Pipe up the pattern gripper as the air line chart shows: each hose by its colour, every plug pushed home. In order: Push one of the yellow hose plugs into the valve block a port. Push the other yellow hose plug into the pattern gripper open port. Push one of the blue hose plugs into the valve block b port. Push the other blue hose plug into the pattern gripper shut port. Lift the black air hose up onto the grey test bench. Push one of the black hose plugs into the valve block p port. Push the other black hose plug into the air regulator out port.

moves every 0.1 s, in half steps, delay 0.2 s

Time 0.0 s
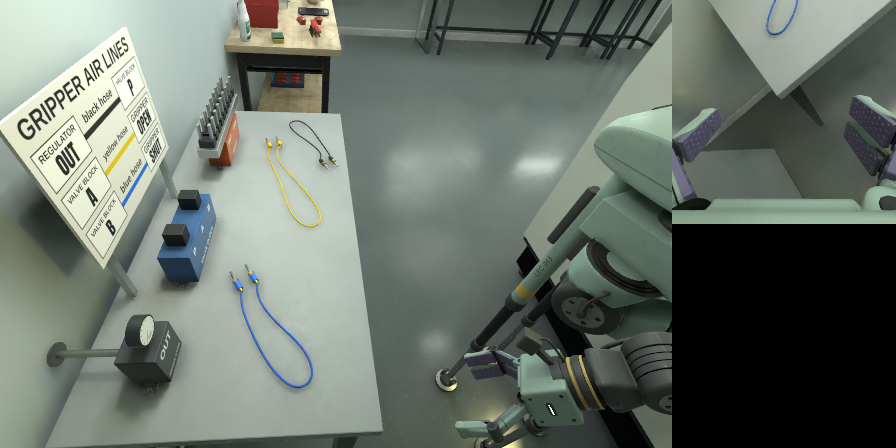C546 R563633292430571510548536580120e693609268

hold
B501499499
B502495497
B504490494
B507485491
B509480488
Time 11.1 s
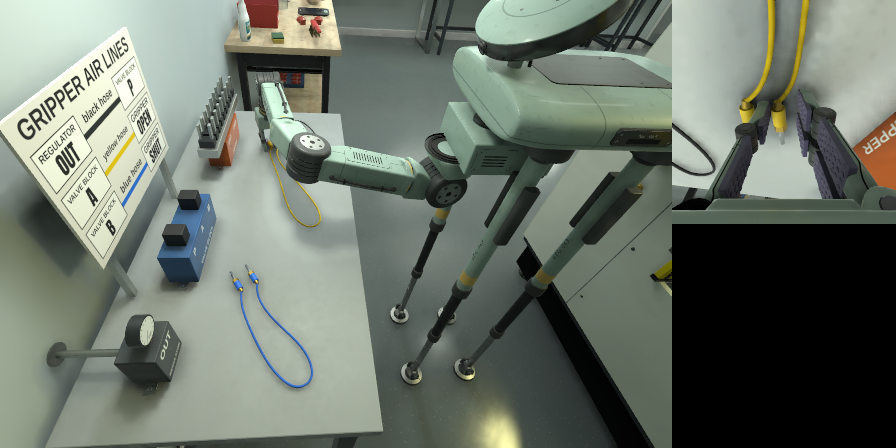C546 R454664510490597522408500460027e495611414

hold
hold
hold
hold
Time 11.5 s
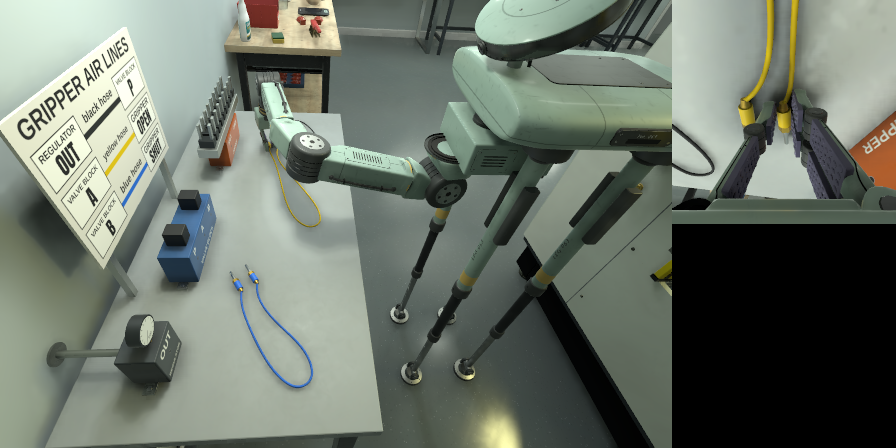C546 R453664511490597522408500460015e494611414

hold
hold
hold
R501482496
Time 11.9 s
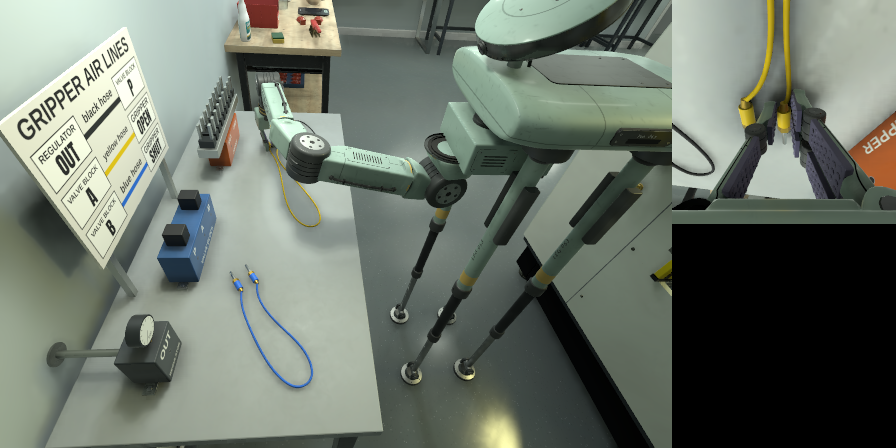C546 R453664511490597522408500460014e494611414

R502464488
R501446468499494504500
R504442448501488506500e520460450
R505446426502478512500e530454426
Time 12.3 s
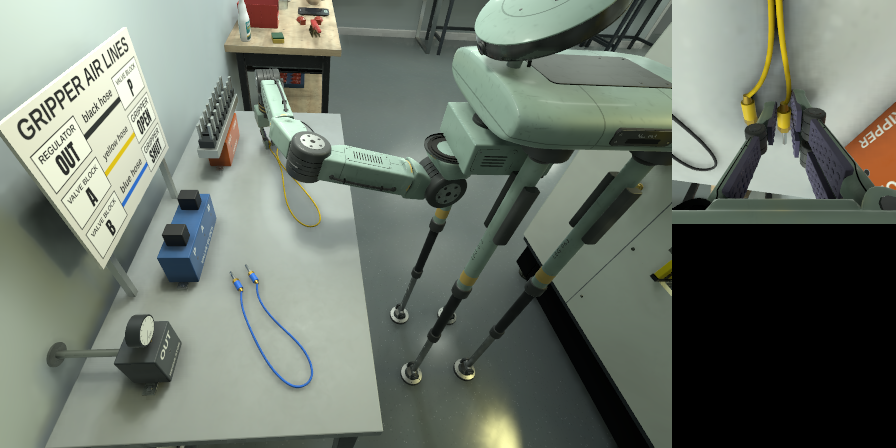C546 R454660510490597522408500460014e495610413

R505456412503472519500e536464410
R505464402503470521500e535492402
R505472400503470519500
R504478395503470519500
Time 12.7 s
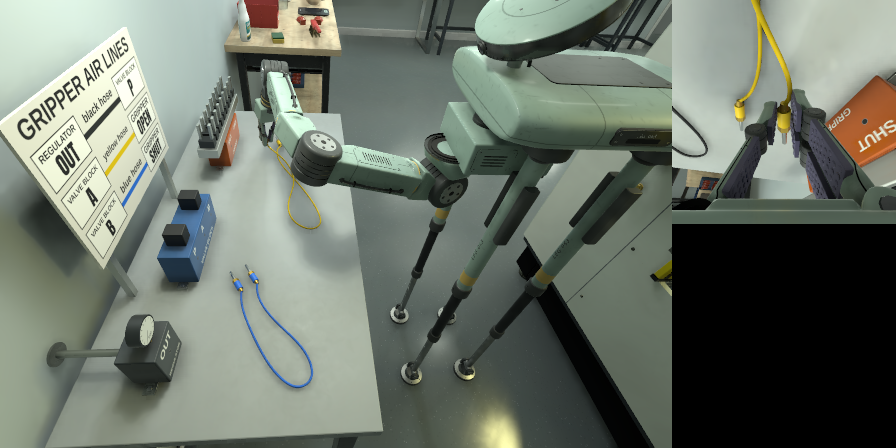C546 R455648494477595521416491447014e501601398

R504482395503470517500
R504488393504470513500e561490418
R505492391505470509500e564492423
R506494394503472505500e561498432
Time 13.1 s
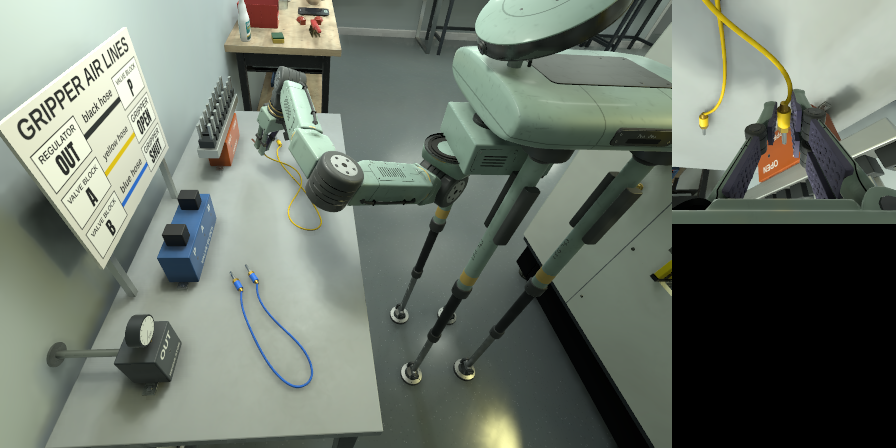C546 R456643472459590517432482429014e511601377

R504498393502472502500e560502440
R505502391500472498500e559504446
R505504389501470492500e556506452
R503508389502470488500e551508459
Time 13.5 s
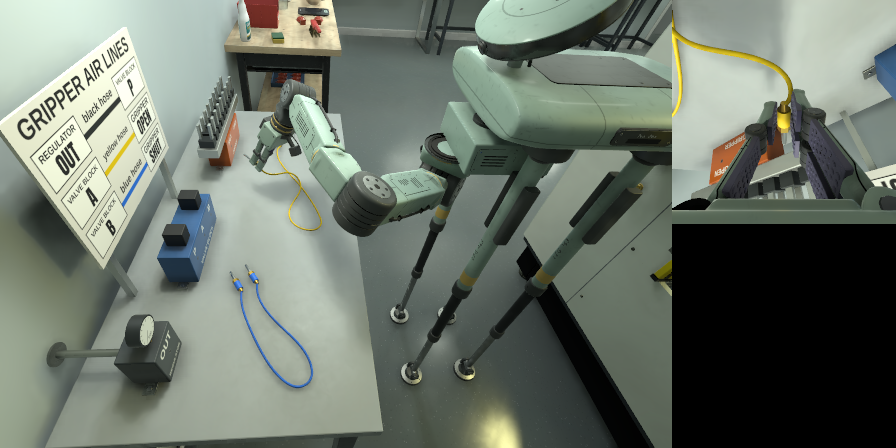C546 R457642448451587510450482415014e526600361

R501510389500470484500e546508467
R500514393501470482500e538508474
R498516392503468482500e534508477
R494520396503468482500e527508482
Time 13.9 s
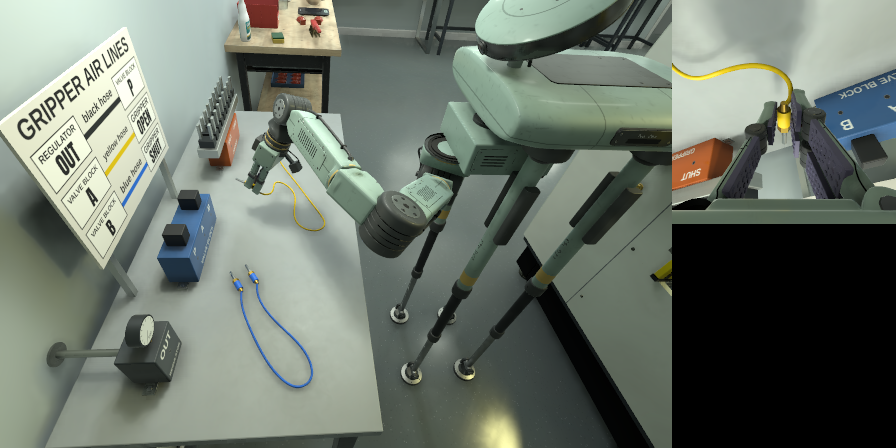C546 R458643424457590501469486406014e537602352

R489526401503470482500e516510488
R482528416504474486500e507512493
R477526436503478490500
R476522460501486496500
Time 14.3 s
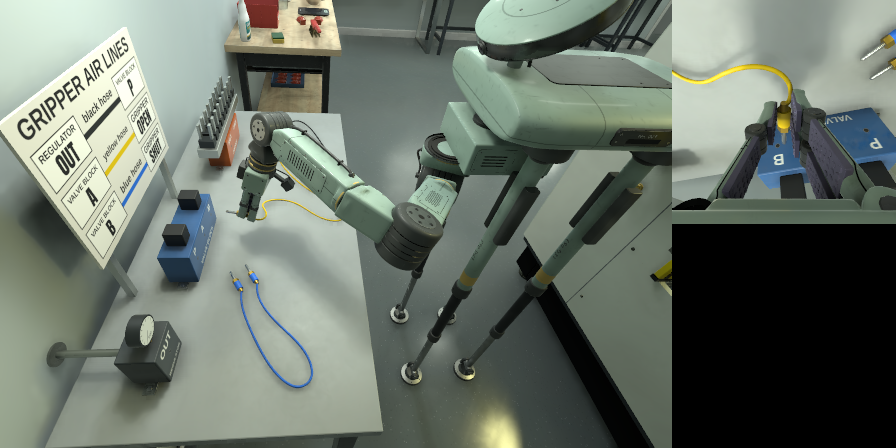C546 R457648401471595495490492401014e543605348

R477518480
R487510494
hold
R500498500500500500500
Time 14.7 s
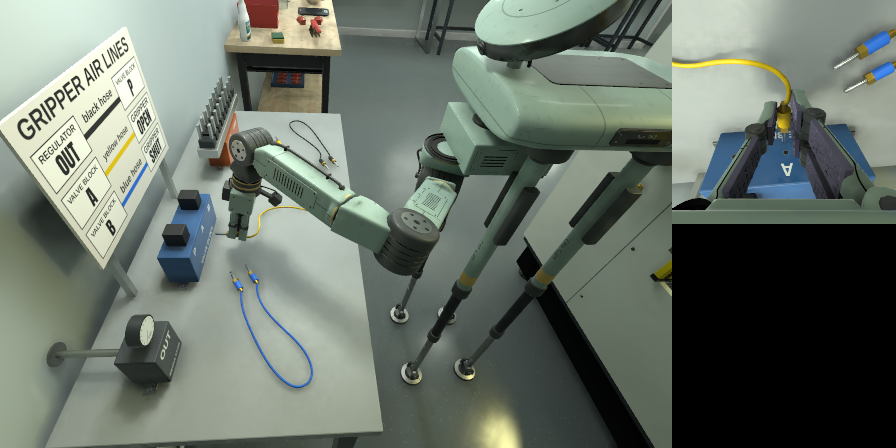C546 R452653391476597494501494400014e542607347

hold
R498500502
R487500504500496500500
R479500505500492502500
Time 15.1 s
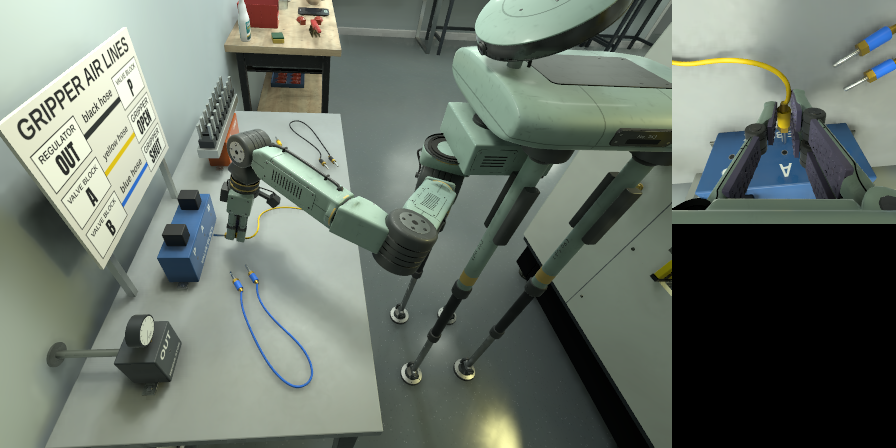C546 R451653391476597493501493400014e542607347

R477500503500494502500
R482500499
R484500498
R482500499
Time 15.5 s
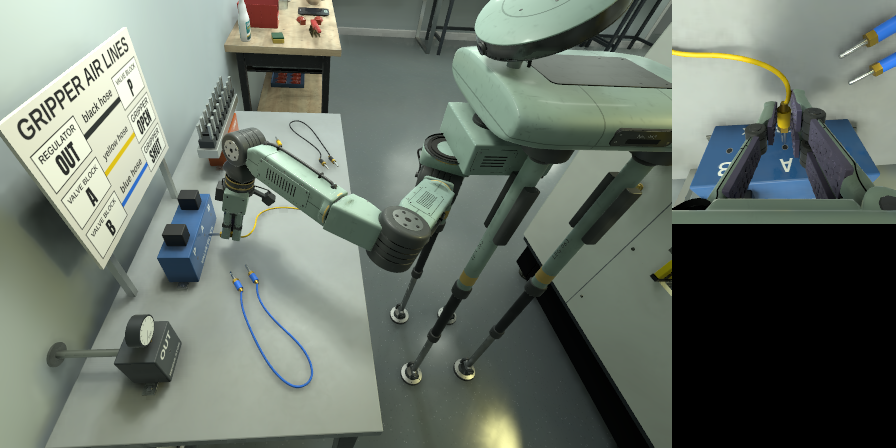C546 R448653392475597492505493400014e539607349

R480500501e486494510
R476500500
R474500500500500500500
R468500499
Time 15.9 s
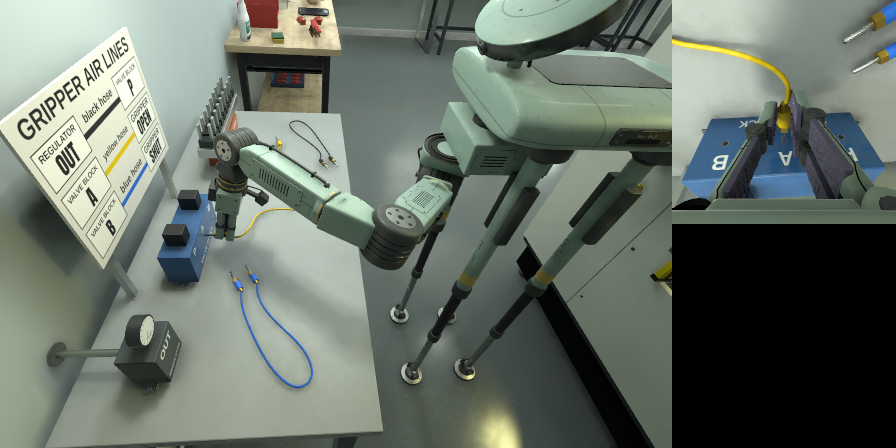C546 R444653391475597492505493400014e536607351

R470500499
R466500499
R472500500
hold
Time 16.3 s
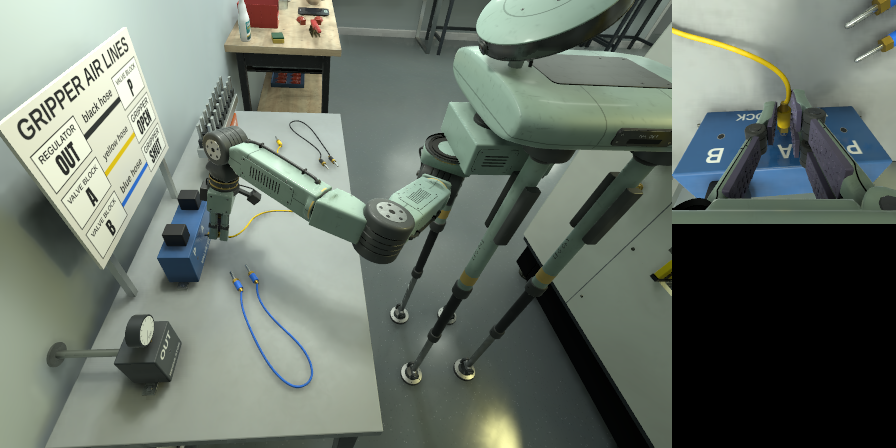C546 R440653391478597492505493400014e532607353

hold
hold
R490500500
R494500501
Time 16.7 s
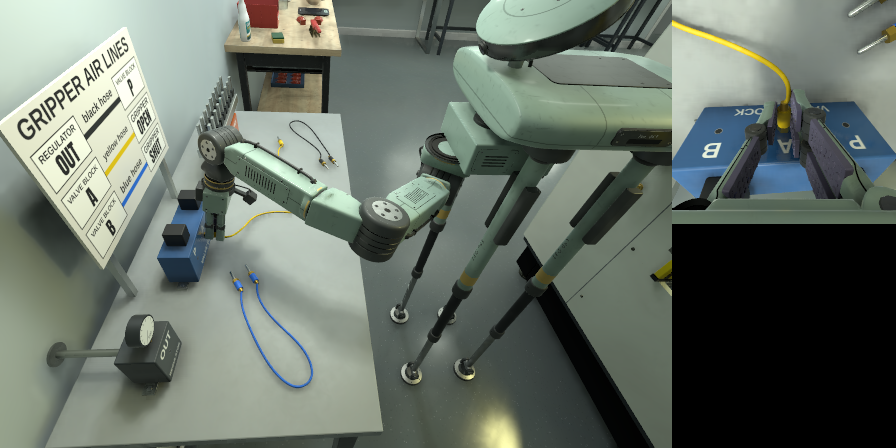C546 R438653391478597492506493400013e530608354

R498500502
R502500502
hold
hold
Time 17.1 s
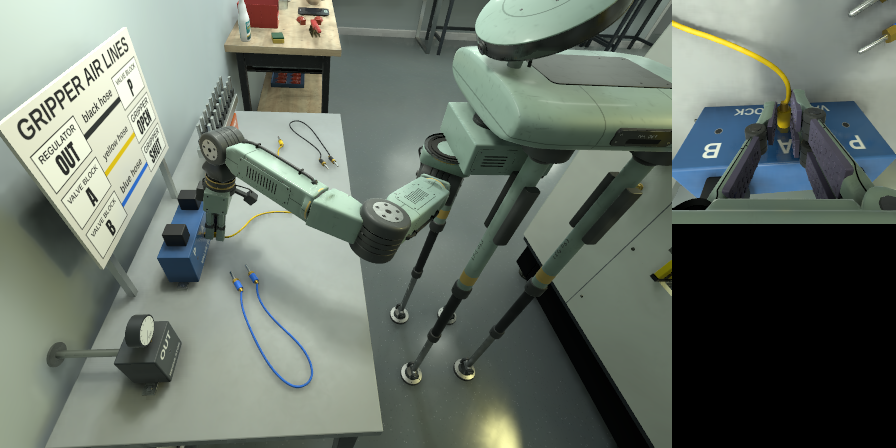C546 R438653391477597492506493400013e531608354

hold
hold
hold
hold
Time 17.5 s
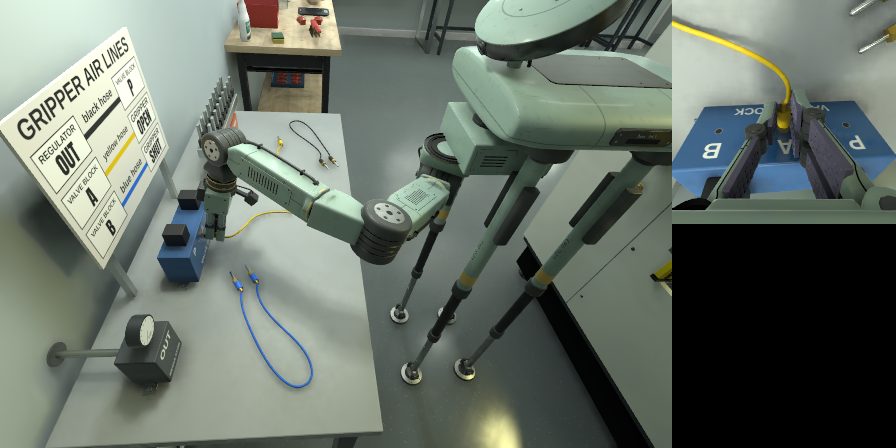C546 R438653391476597492506493400013e532608353

hold
hold
hold
hold
